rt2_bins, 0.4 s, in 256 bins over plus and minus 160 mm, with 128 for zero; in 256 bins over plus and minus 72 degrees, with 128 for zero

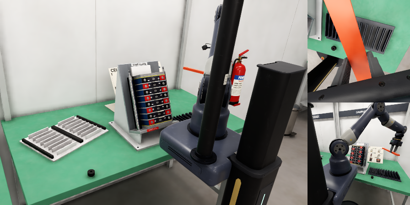R 422 -416 300, -3 16 -99, 48 -86 -15, 36. Base. Camera -501 746 704, 71 -58 -40, -60 -80 8

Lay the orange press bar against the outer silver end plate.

0 146 172 168 133 128 142 255 128 128 128
